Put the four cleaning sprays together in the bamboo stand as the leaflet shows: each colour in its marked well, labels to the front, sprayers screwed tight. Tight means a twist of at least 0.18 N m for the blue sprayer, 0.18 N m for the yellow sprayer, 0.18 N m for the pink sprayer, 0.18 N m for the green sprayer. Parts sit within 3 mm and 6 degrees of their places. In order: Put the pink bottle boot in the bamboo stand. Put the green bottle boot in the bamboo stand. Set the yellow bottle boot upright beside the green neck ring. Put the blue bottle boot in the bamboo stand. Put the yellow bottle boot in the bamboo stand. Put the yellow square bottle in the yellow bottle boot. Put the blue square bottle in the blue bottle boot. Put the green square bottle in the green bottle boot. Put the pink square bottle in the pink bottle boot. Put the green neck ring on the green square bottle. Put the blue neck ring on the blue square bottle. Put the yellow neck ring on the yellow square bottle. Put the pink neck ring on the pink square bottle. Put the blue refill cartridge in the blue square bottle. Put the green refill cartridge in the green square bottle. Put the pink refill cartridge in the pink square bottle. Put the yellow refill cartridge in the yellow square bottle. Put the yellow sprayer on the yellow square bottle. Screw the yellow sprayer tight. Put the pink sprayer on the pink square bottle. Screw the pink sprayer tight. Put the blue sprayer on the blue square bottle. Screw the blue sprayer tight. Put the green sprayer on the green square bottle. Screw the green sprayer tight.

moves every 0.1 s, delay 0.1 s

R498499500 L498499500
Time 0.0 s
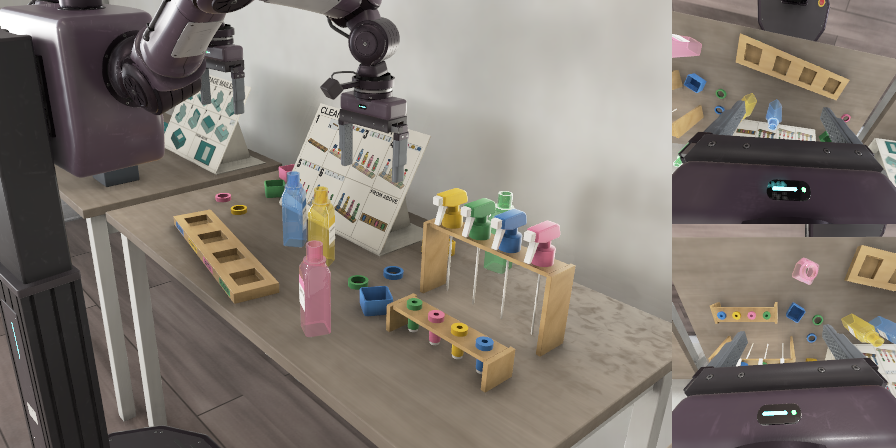C523 R517594520500600500431500572110e466509467 L442583592500600500431500572110e372482620

B503501499
B512504496
B524508491
B535511487
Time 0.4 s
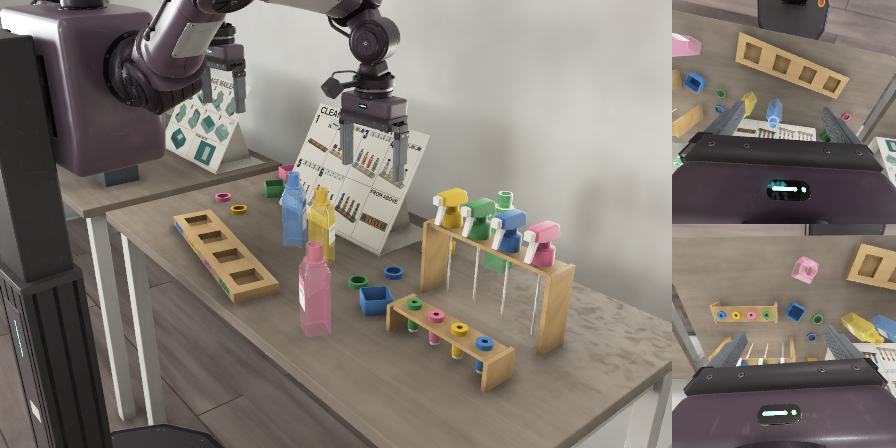C523 R518593521500600500432500573110e468509471 L444583594500600501432500573110e375482625

L502502506 B542513485
B545514485
B544513485
B540512485
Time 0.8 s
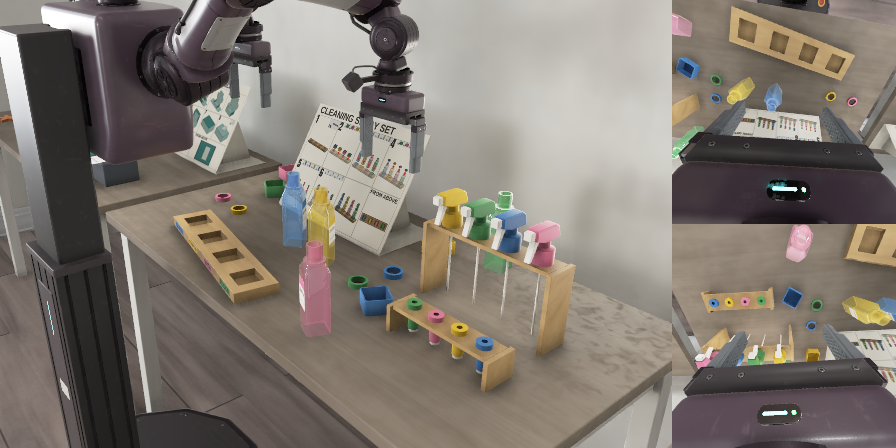C523 R527594533500600500435500576110e472509481 L456583610499600500435500576110e386482639

B532510488
B522507492
B510503496
hold
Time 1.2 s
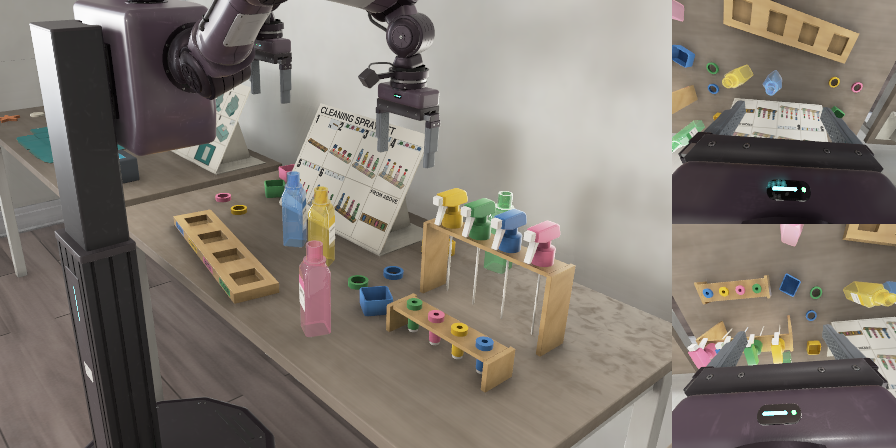C523 R533594540500600500438500578110e477509491 L465583618499600500438500578110e397482652

hold
hold
hold
hold
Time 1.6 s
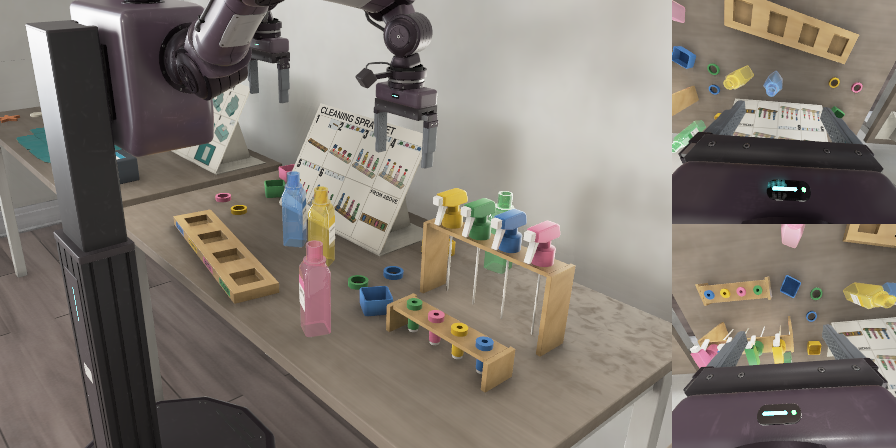C523 R532594538500600500438500578110e477509491 L464583617500600500438500578110e397482652

hold
hold
hold
hold
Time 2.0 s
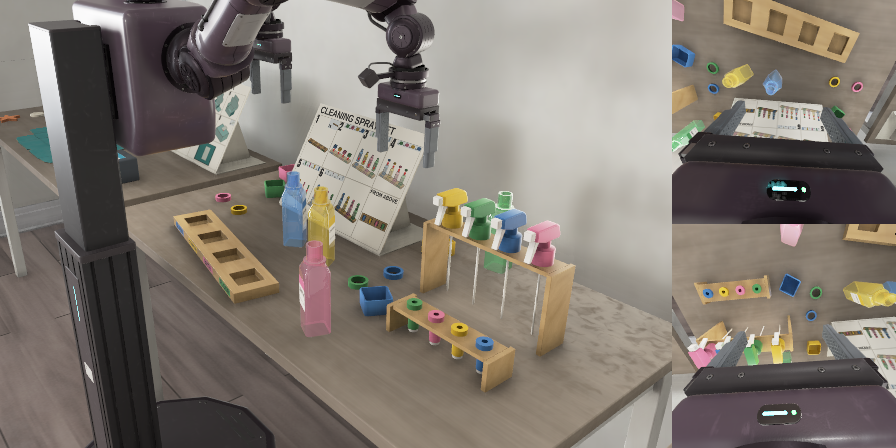C523 R533594539500600500438500578110e477509491 L464583618500600500438500578110e397482652

L498509515500490500470e507507515
L497519532500478500500e509512528
L494526544500470500500e508518538
L491530551500466500500e504520541
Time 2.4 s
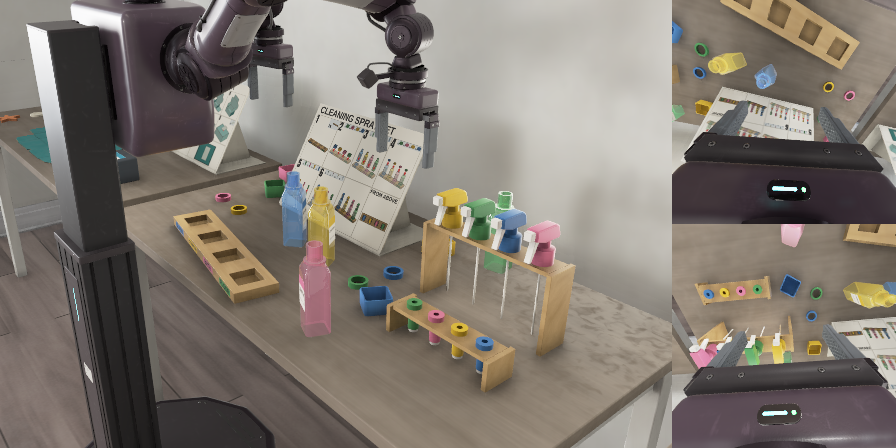C523 R533594539500600500438500578110e477509491 L463591629499600500418500557089e399487663

L487532552500463499500
L485532551501463499500
L484532550501463500500e493528539
L484532549500463500500e490540548
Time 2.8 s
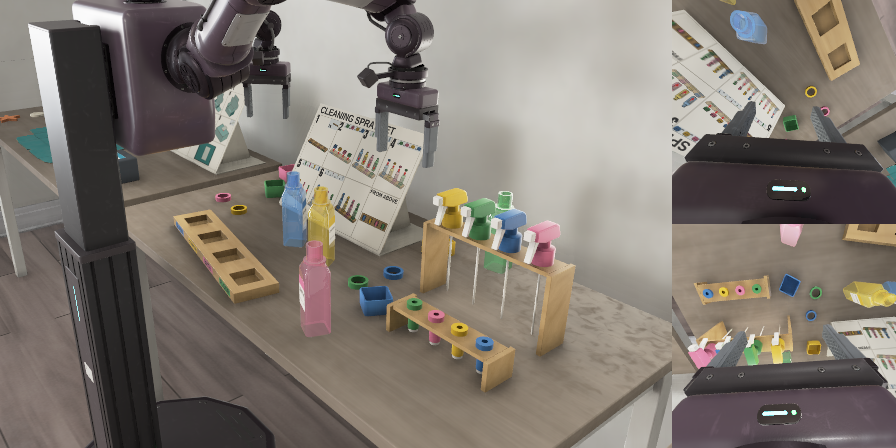C523 R532594539500600500438500578110e477509491 L458605652500600500400500503080e397497681

L484532551500463500500e485549550
L484532553501463500500e480554545
L485533553501463500500e478548533
L488532552501463500500e479540523
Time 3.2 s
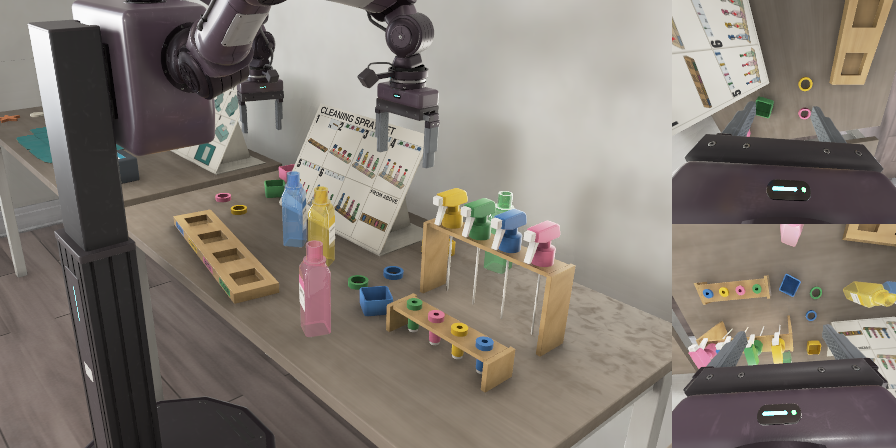C523 R533594540500600500438500578110e477509491 L451620675499600499414499448080e388519700

L491531551501463500500e483535517
L495531552501463499500
L500532553501463499500e495529509
L505532553501463500500e505529507
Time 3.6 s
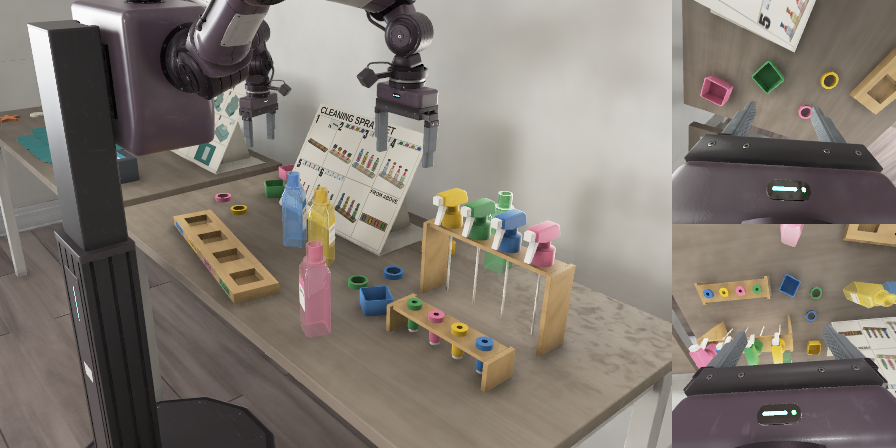C523 R532594539500600500438500578110e477509491 L448635699500600500457500410080e382534706

L512532552500463500500
L518531550501464499500
L524530547501464499500
L528529543501464499500
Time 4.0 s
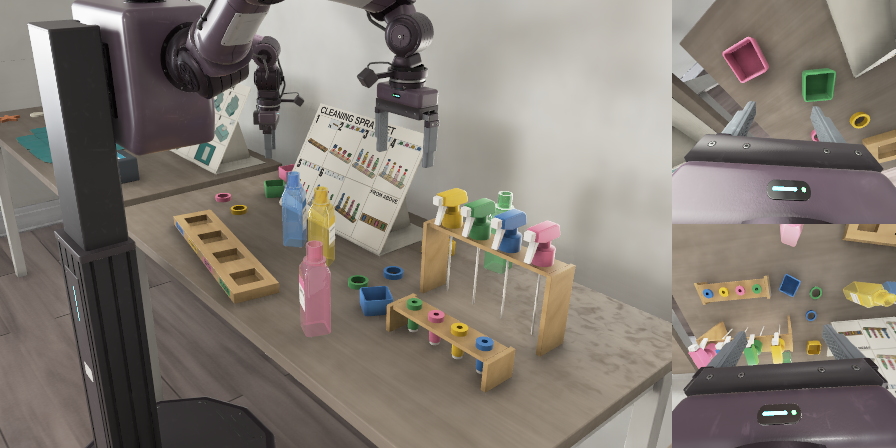C523 R532594539500600500438500578110e477509491 L455650721499600499513500401080e392545706

L527524533501470499500
L523518523501478499500
L516510513501487498500
L509504506501494498500
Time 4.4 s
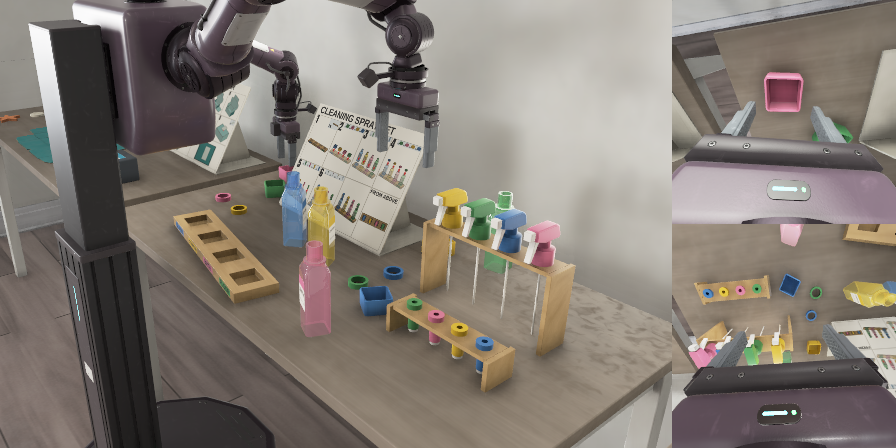C523 R533594539500600500438500578110e477509491 L464659733499600500547500412080e405555702

hold
hold
L500499500500500500500
hold
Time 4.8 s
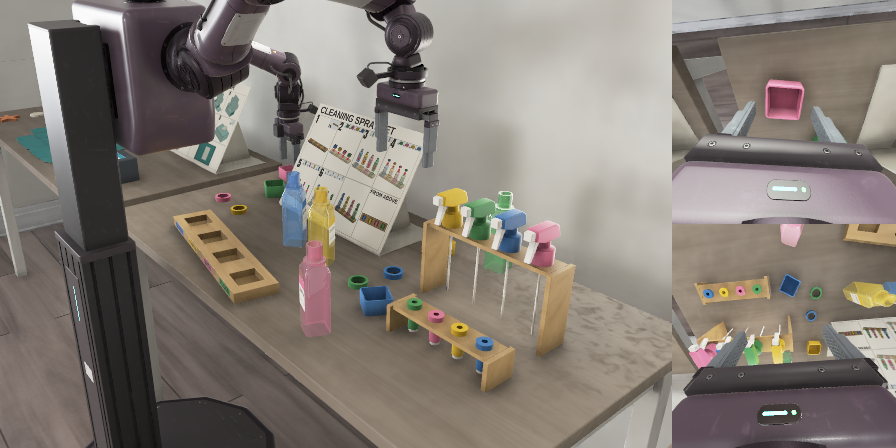C523 R532594539500600500438500578110e477509491 L465659734500600500549500413080e406555702

hold
hold
hold
hold
L498498500
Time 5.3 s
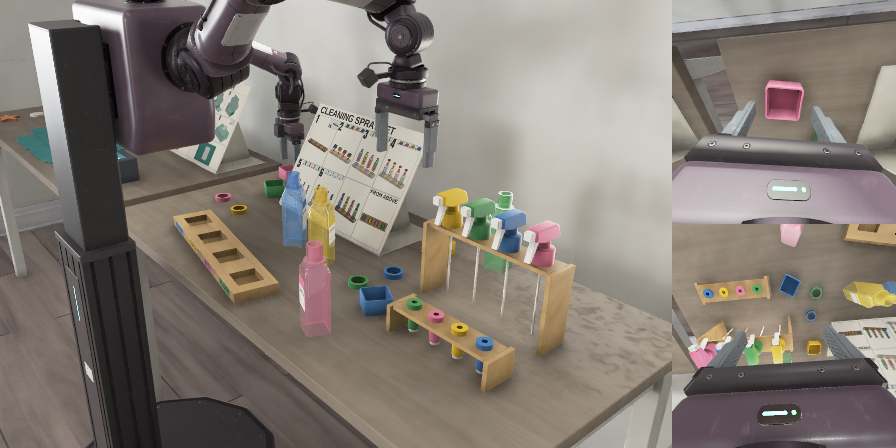C523 R532594539500600500438500578110e477509491 L465659734499600500548500413080e407555702

L497498500
hold
hold
hold
L499506500500499499500
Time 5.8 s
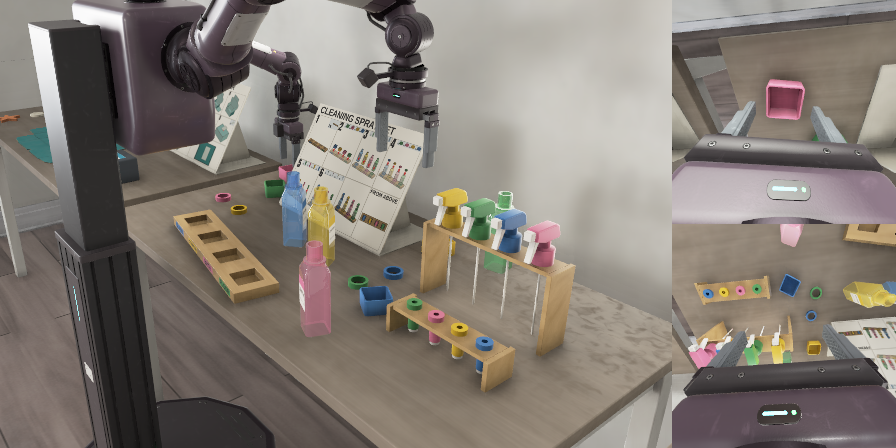C523 R533594539500600500438500578110e477509491 L465659734499600500548500413080e406555702

L499513500
L499516500
L499514500
L499510499
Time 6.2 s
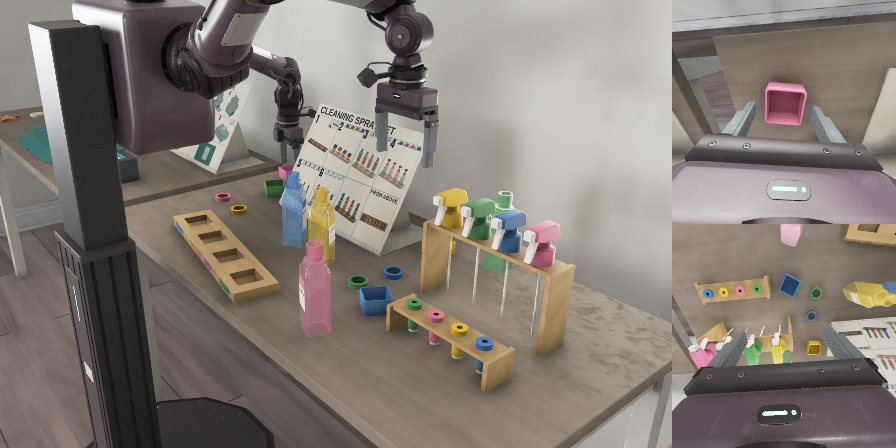C523 R533594539500600500438500578110e477509491 L465664734500600500549500413080e408559701

L499505499
hold
L498500500
hold
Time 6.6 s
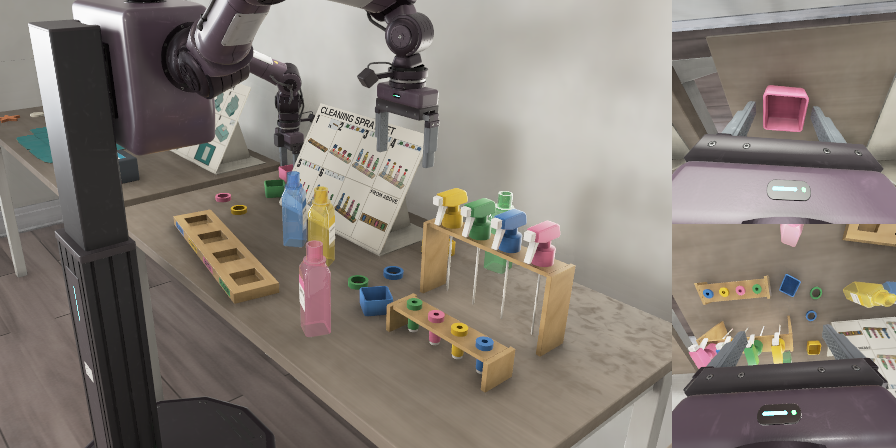C523 R533594539500600500438500578110e477509491 L465667734500600500549500413080e408560701

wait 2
L499500499500500500474
hold
L498499499
hold
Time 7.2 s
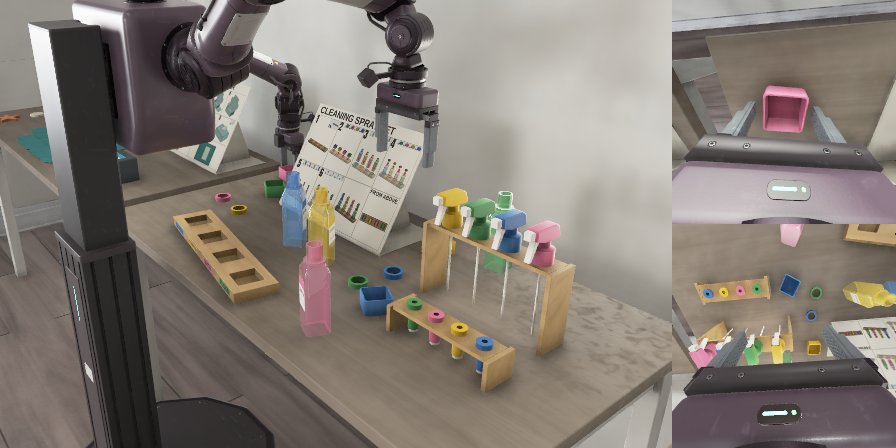C523 R533594539500600500438500578110e477509491 L465667734500600500549500413079e408560700

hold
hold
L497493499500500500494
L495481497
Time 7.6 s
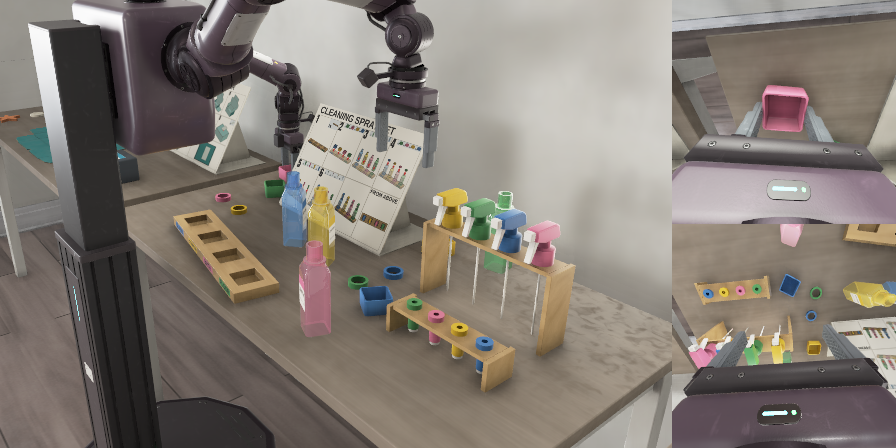C523 R533594539500600500438500578110e477509491 L465667734500600500549500413057e408560701

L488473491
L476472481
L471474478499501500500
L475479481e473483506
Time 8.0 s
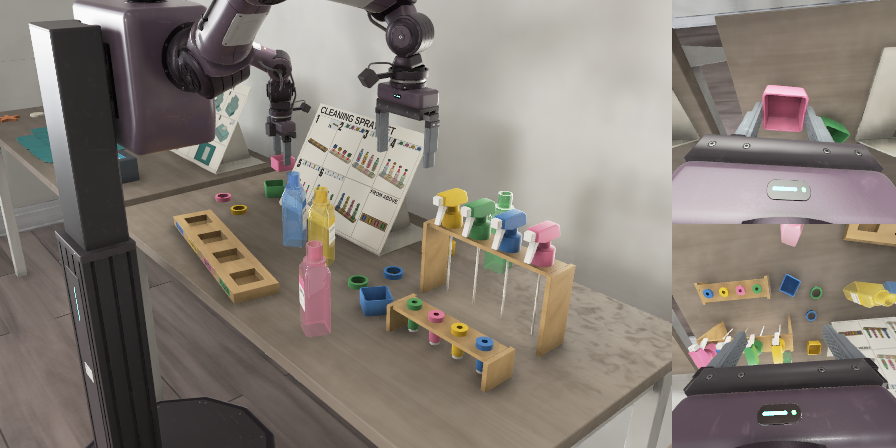C523 R533594539500600500438500578110e477509491 L458656728500600501549500413058e397553705

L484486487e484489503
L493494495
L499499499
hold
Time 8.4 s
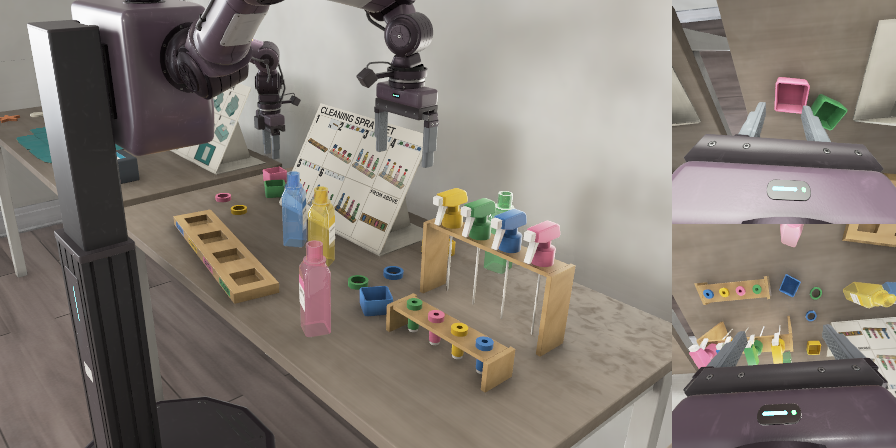C523 R533594539500600500438500578110e477509491 L453651724500600500548500412051e388548707

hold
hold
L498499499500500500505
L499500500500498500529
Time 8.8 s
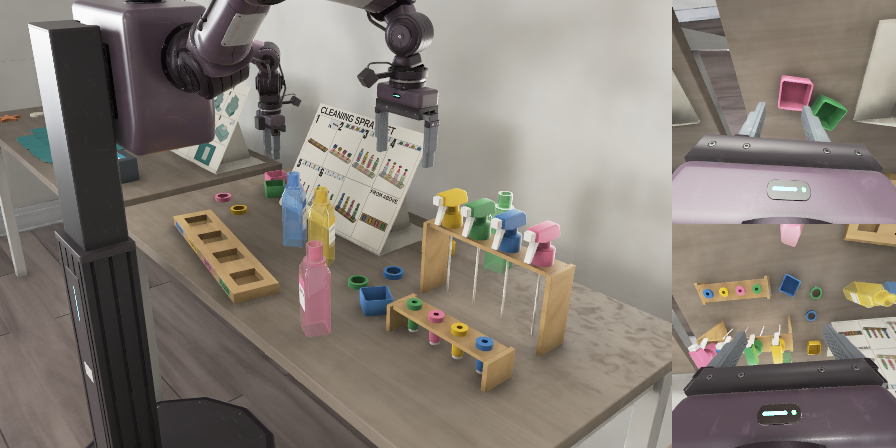C523 R532594539500600500438500578110e477509491 L453651724500600500548500412051e388548707

L500502499500489500500
L500504498500479500500
L501505497500470500500
L501506496501465500500
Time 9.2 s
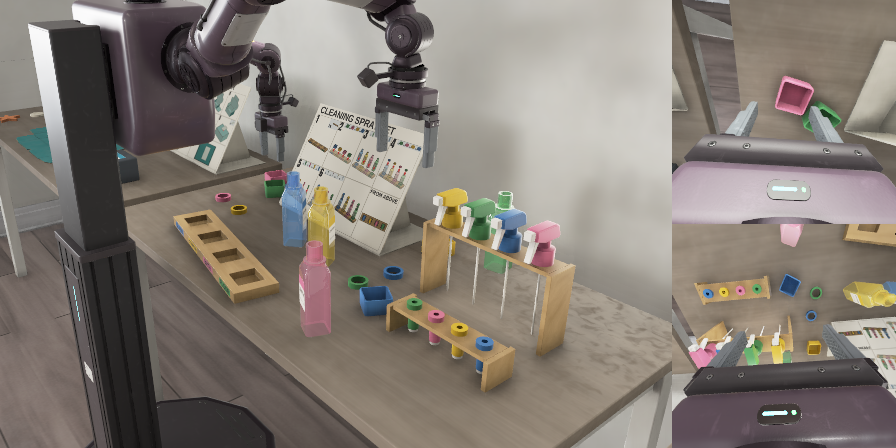C523 R533594539500600500438500578110e477509491 L453653723500600499572500431080e388550707

L501506495501464500500
L502506496500463500500
L502507496500463500500
L501507496500463500500e504509499
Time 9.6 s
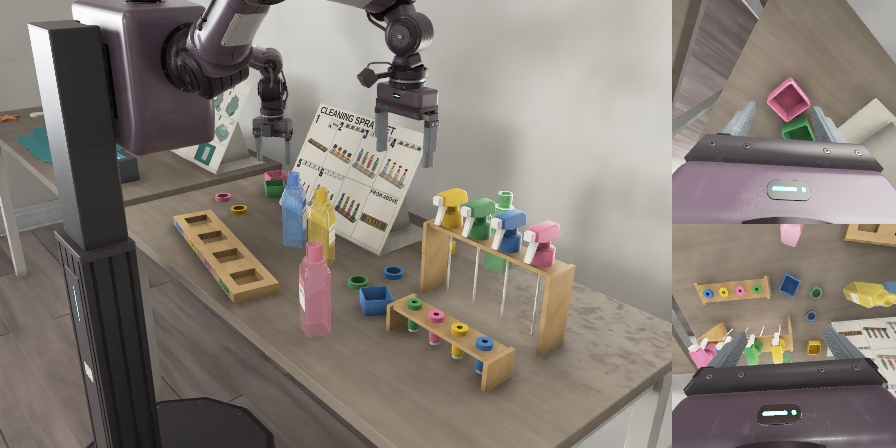C523 R532594539500600500438500578110e477509491 L454656721500600500598501481080e389555707

L501506496500463499500e505507500
L502506496500465499500
L501505496500472500500
L500503498500479500500
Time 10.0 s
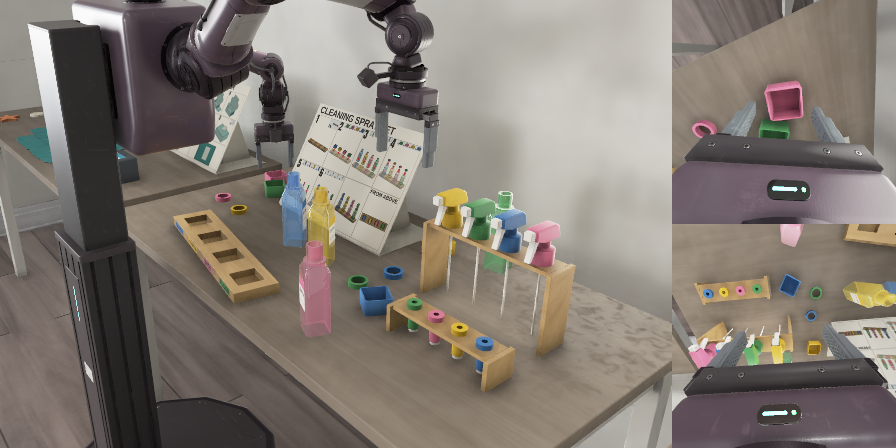C523 R532594539500600500438500578110e477509491 L455659720500600500595500532080e389558707

L500502499500487500500
L499501499500494500500
L499500499500498500500
hold
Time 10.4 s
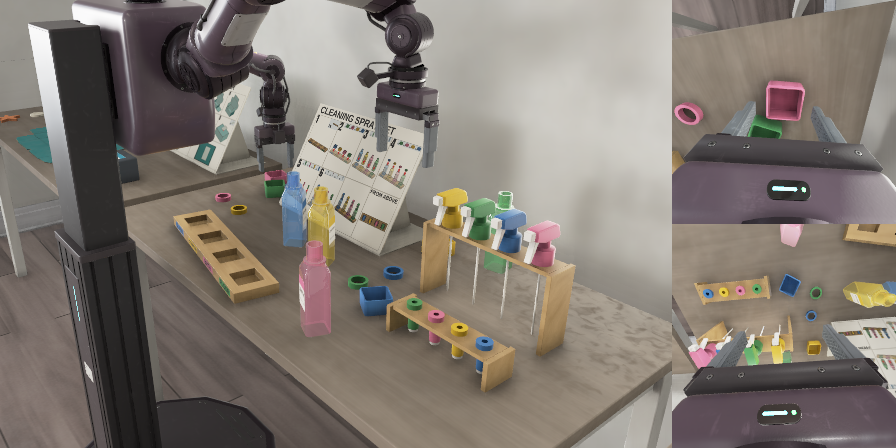C523 R533594539500600500438500578110e477509491 L456659719500600500590500544080e389559706

hold
L499506500500499500500
L499513501
L499515500
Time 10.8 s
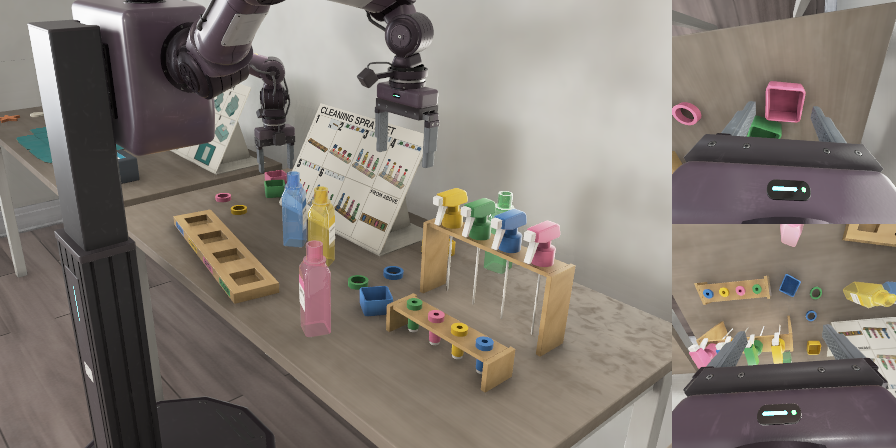C523 R532594539500600500438500578110e477509491 L456661720500600500589500545080e390560706

L499512500
L498509500
L499505500
hold
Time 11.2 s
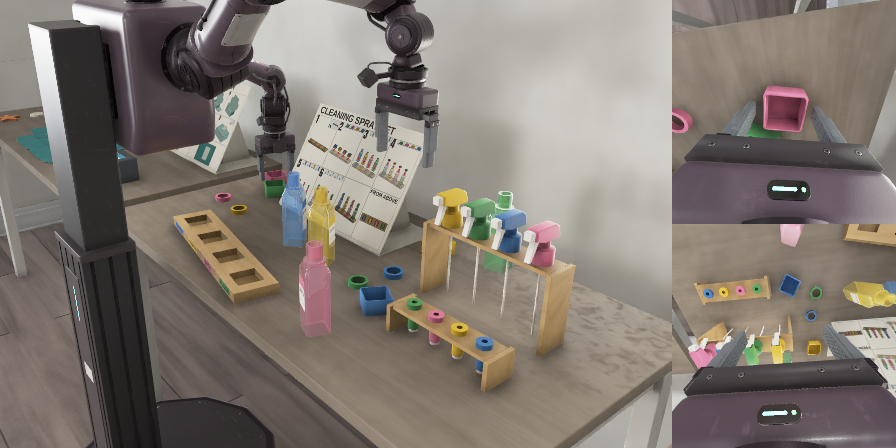C523 R533594539500600500438500578110e477509491 L456667720500600500589500545080e391563706

L499500499
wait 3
L498499500500500500473
hold
L499499500
hold
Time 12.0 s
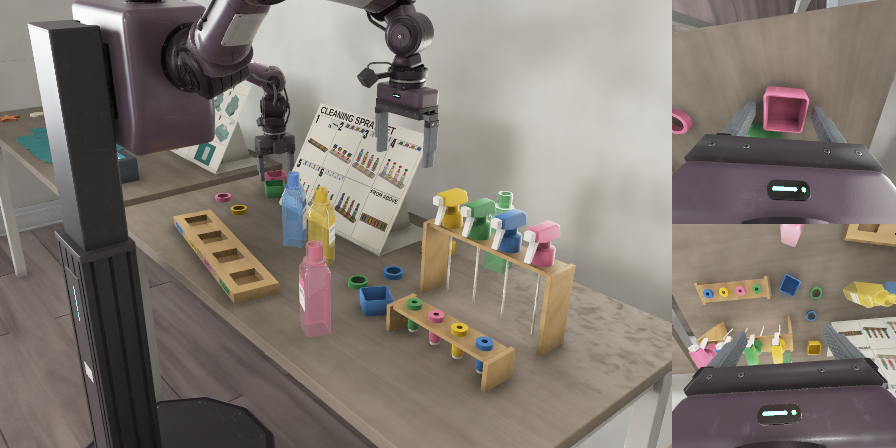C523 R533594539500600500438500578110e477509491 L455667720500600500589500545079e391563706

hold
hold
hold
L499500499500500500495
L499492499
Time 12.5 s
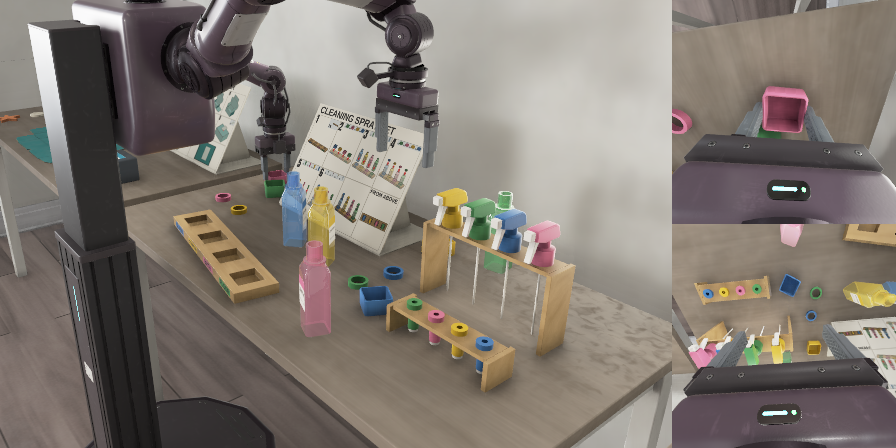C523 R533594539500600500438500578110e477509491 L456667720500600500589500545057e391563706

L499478500
L498469494500499499500
L494470480
L491477467
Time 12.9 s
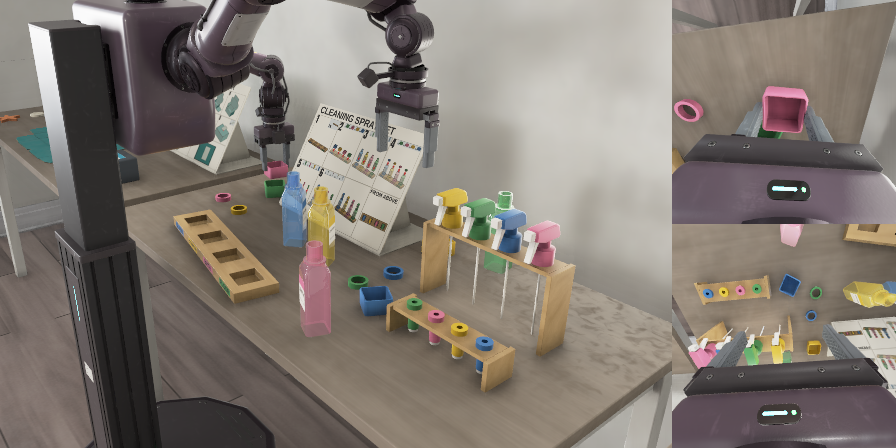C523 R533594539500600500438500578110e477509491 L455656716500600500589500546057e386559707

L489487457e492493502
L488495451e493496501
L488499450e496503500
L488500450e501506499
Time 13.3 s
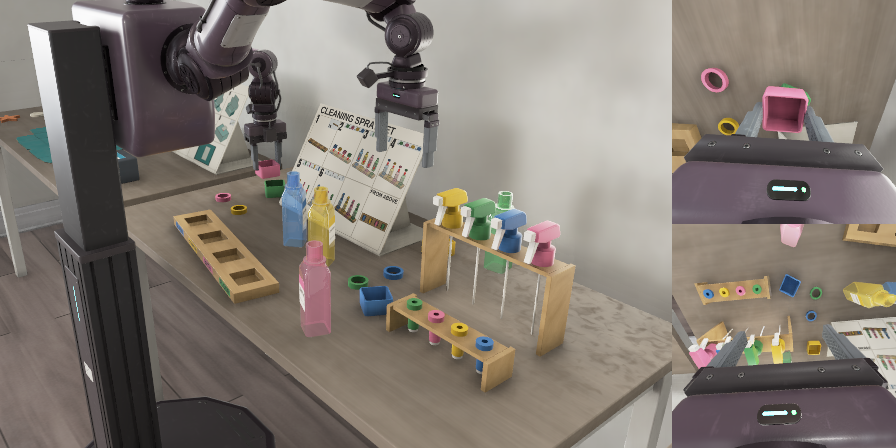C523 R533593539500600500438500578110e477509491 L450652695500600500589499546057e382557708

L487501450e504506499
L488502450e508505499
L488504450e515503498
L489508457e518499498
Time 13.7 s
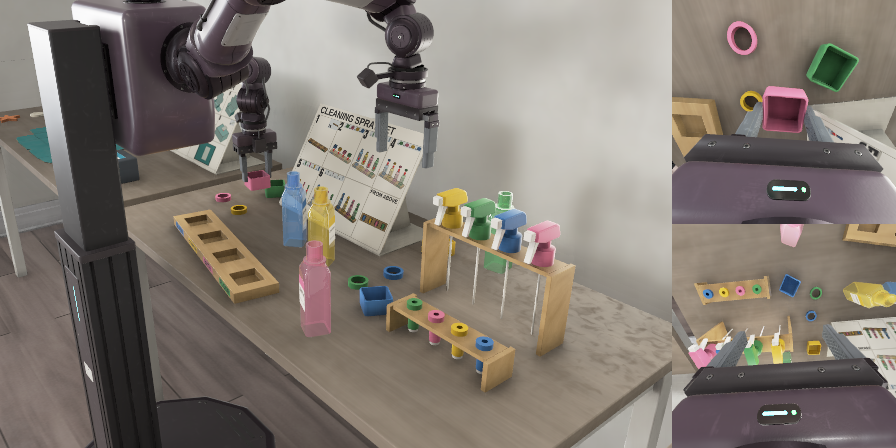C523 R532594539500600500438500578110e477509491 L445653673500600500589500546057e385559707

L492514469499499500500
L495513482
L497506493
L498501499
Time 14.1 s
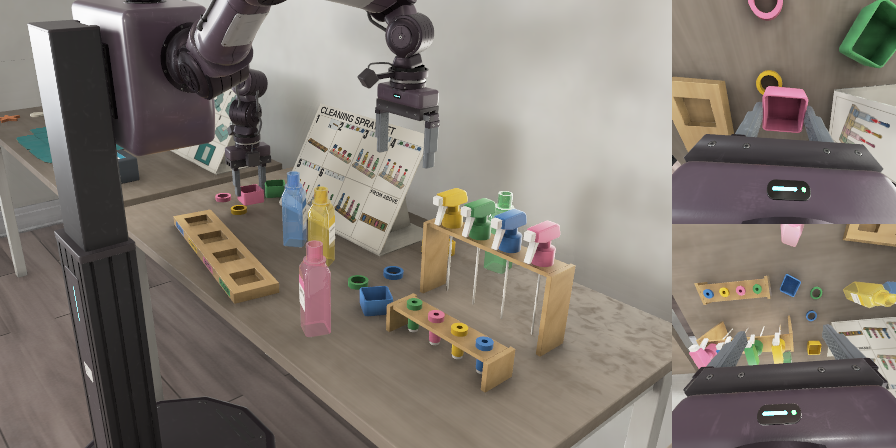C523 R533594539500600500438500578110e477509491 L443658663500600500589500546057e390561706

hold
hold
B497497500
B489489500
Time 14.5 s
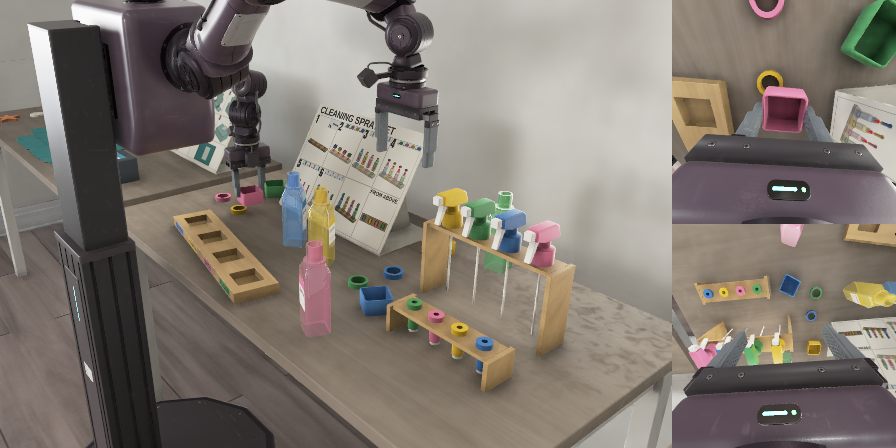C523 R533594539500600500438500578110e477509490 L443658663500600499589500546057e390561706

B478478500
B468469500
B463465500
B464465500
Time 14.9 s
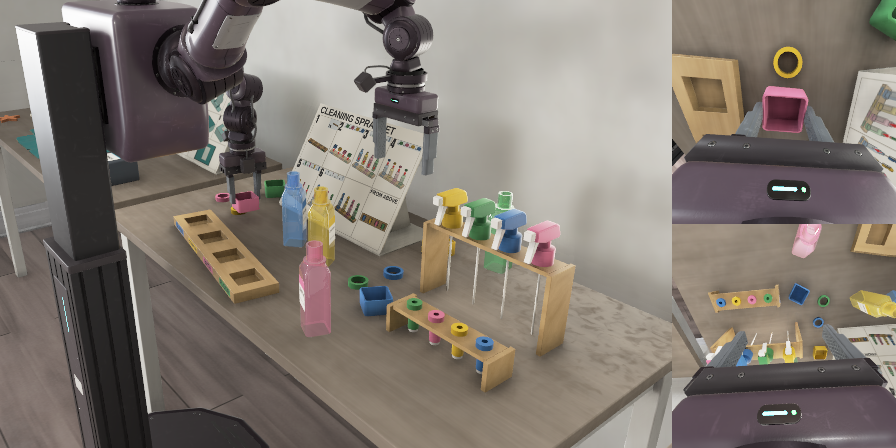C523 R530594521500600500438500578110e474509472 L440658645500600499588500547057e387561688

B469470500
L501502504500500500500 B478479500
B490491500
hold
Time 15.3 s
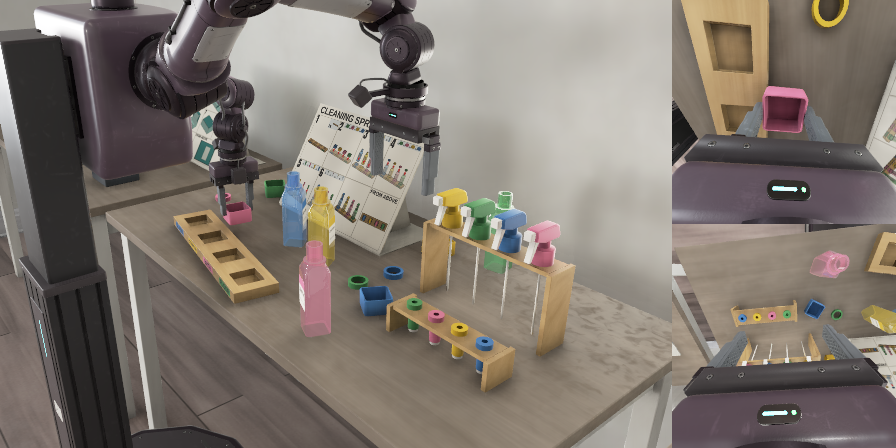C523 R528594506500600501438499578110e474509459 L439658630500600501589499546057e385561674

hold
hold
hold
hold
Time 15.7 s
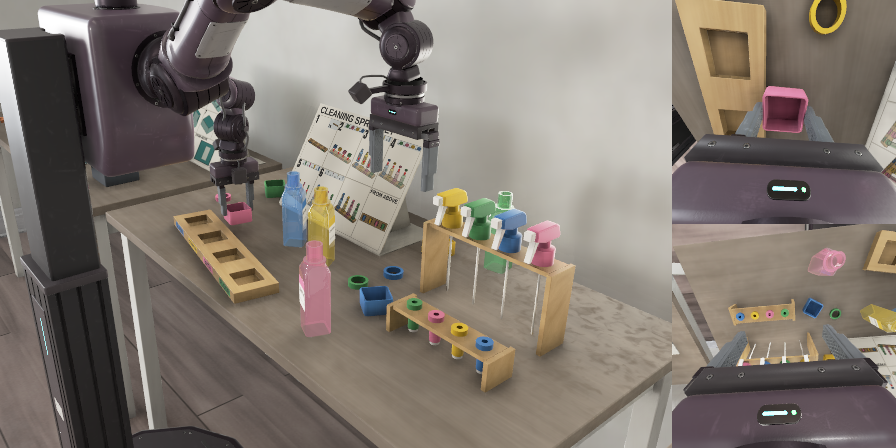C523 R528594509500600499438500578110e473509460 L439659633500600500589500547057e385561675

hold
hold
hold
hold
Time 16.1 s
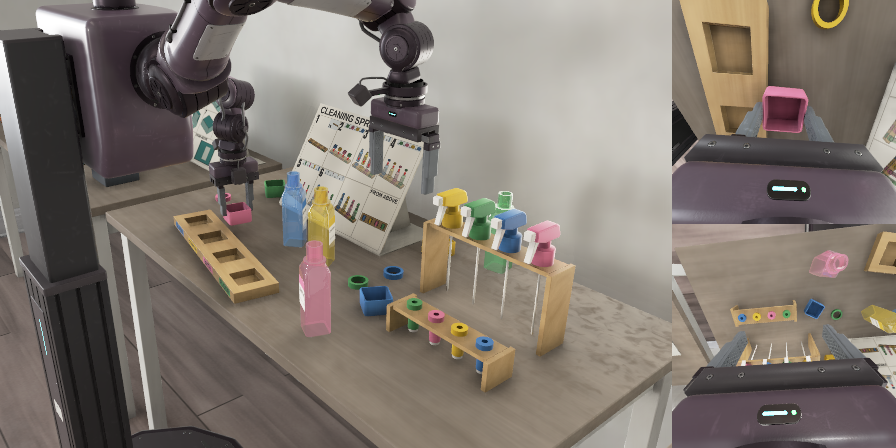C523 R528594508500600500438500578110e473509459 L439658632500600500589500546057e386561675

L499493493
L499487482
L500489468e528491494
L501494455e542491489
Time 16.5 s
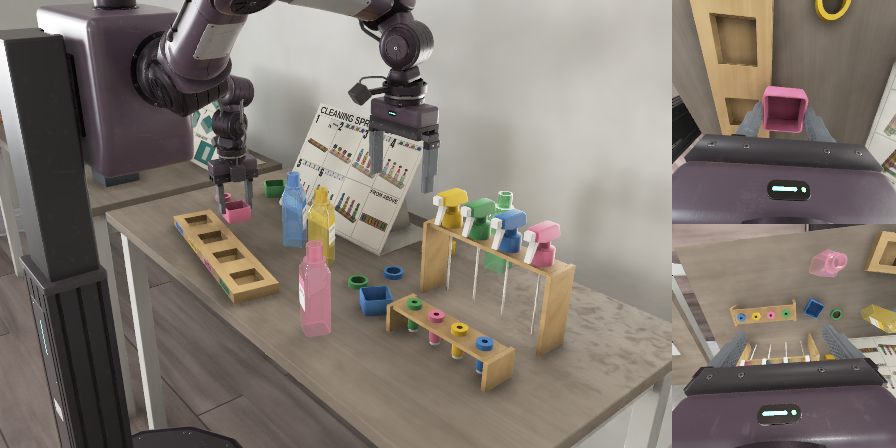C523 R528594508500600500438500578110e473509459 L439655626501600500588499547057e388561674

L501499450e549493483
L500503449e548500479
L500506449e548503474
L499508451e546505468
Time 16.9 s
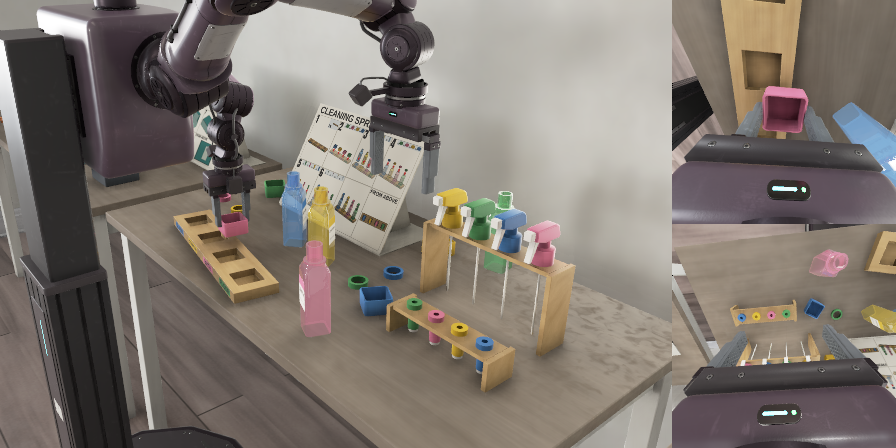C523 R529594508500600500438500578110e473509459 L440655604500600500589500546057e408558667

L499507460e535507472
L500505469499499500500e523509478
L499503481
L499502492
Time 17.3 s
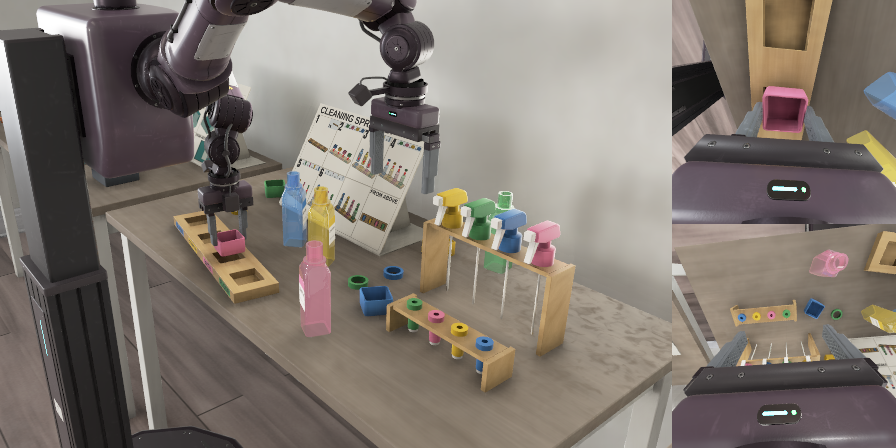C523 R528594507500600500438500578110e473509459 L441659587500600500588500547057e426562654

L499500498
hold
hold
hold
hold
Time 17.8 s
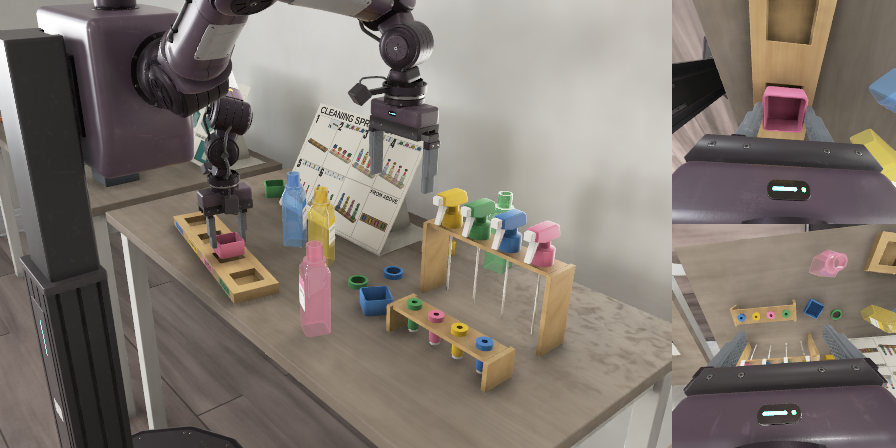C523 R528594508500600500438500578110e473509459 L441659587500600500588500547057e426562653

hold
L499500500
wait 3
L498501500
L497503500
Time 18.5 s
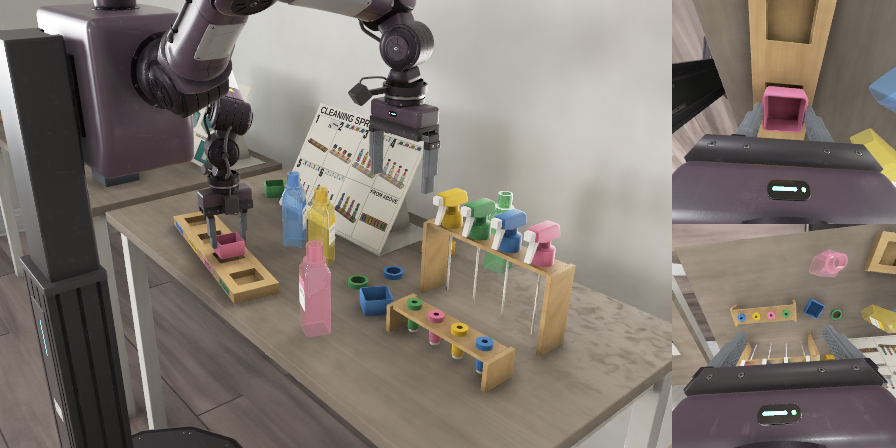C523 R528594508500600500438500578110e473509459 L441659586500600500588500547057e426562653

L497505500
L498507500
L499509500
L499509501
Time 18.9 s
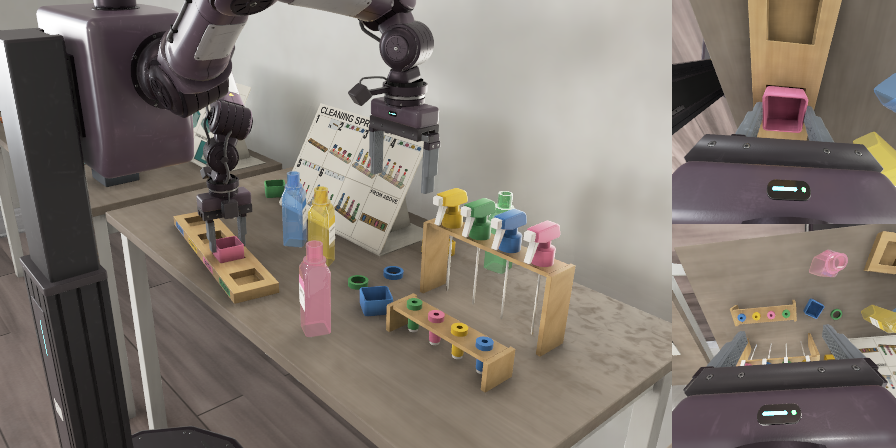C523 R528594508500600500438500578110e473509459 L440662586500600500588500547057e426564653

L499506500
L499504500
hold
hold
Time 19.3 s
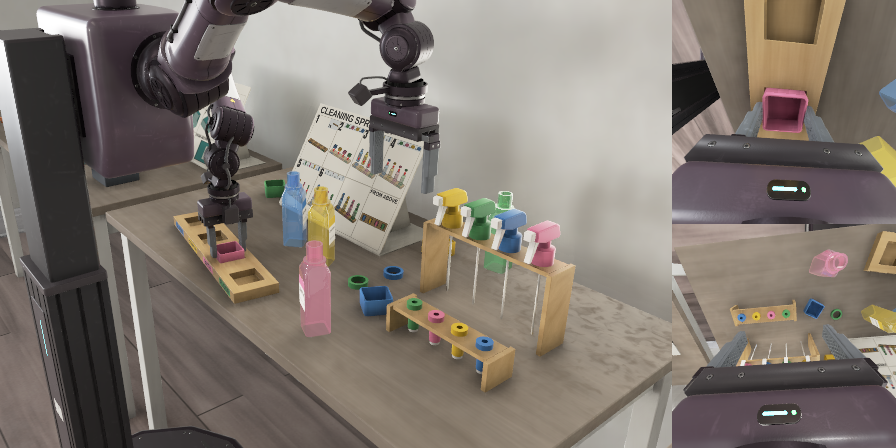C523 R528594508500600500438500578110e473509459 L440665586500600500588500547057e426566653

hold
L498500500500500500523
hold
hold
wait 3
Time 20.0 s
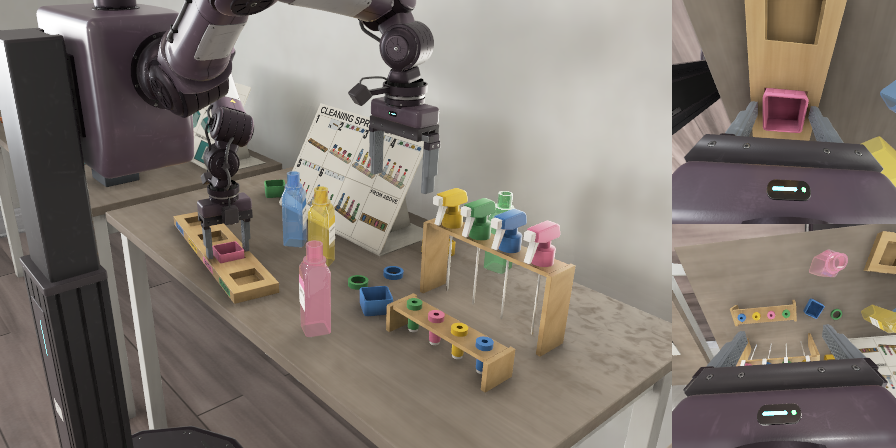C523 R528594508500600500438500578110e473509459 L440665586500600500588500547080e426566652

hold
hold
L499492501
L499478501
L500471509
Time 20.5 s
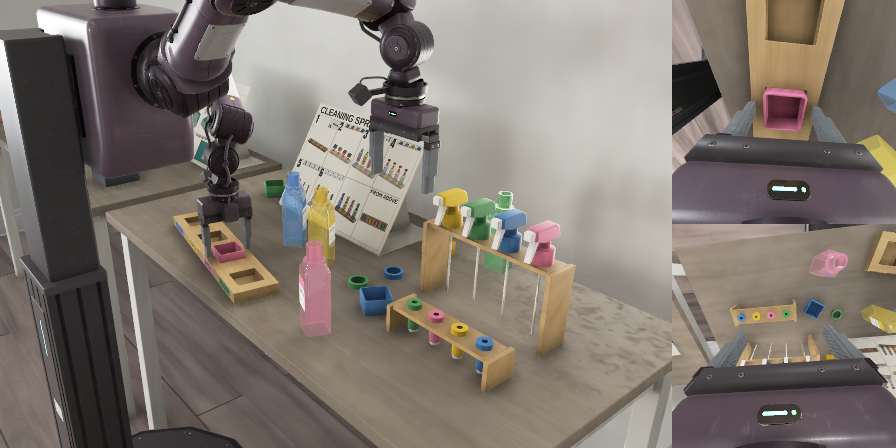C523 R528594508500600500438500578110e473509459 L440662587500600500588500547080e426565653

L501473524500502500500e486469518
L500481538500503500500e475469525
L498491547500503500500e464480529
L495498551500504500500e459488528
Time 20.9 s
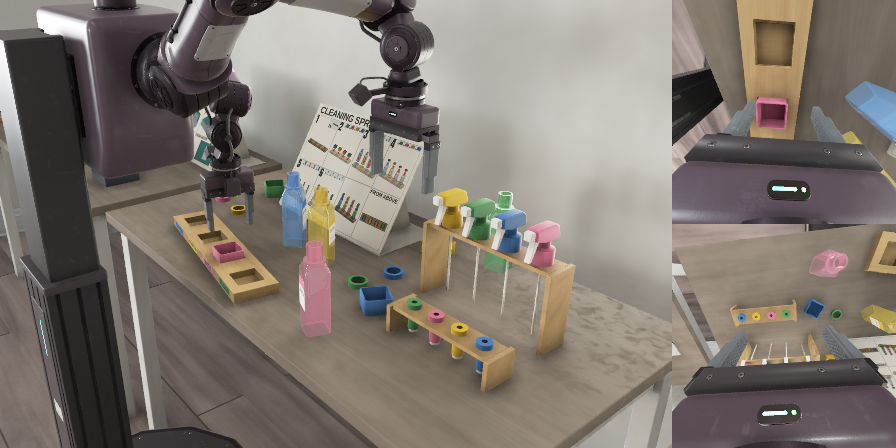C523 R528594507500600500438500578110e473509459 L441652599500600500590500544080e419554660

L493501552500504500500
L492503551500504500500
L491503550501504500500
L490504551501504500500
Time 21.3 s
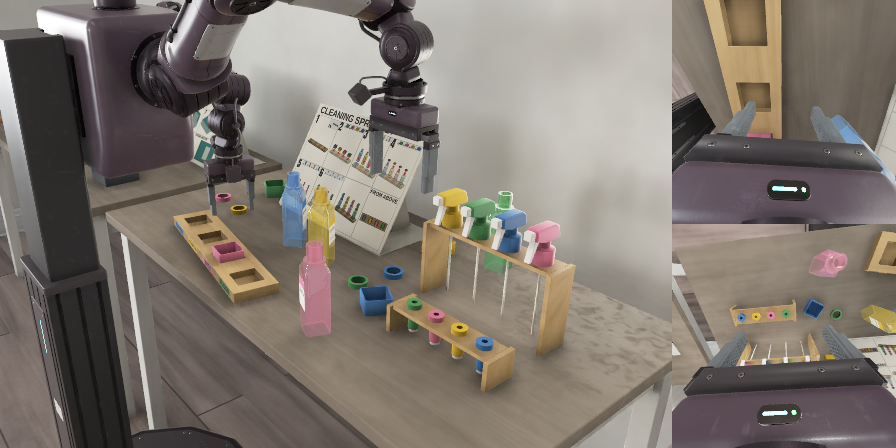C523 R528594508500600500438500578110e473509459 L437653625500600500592500538080e394549673

L491503551500504499500e459493509
L492503551500504499500e465495505
L494504552500504500500e470502503
L496504552500504500500e474503502
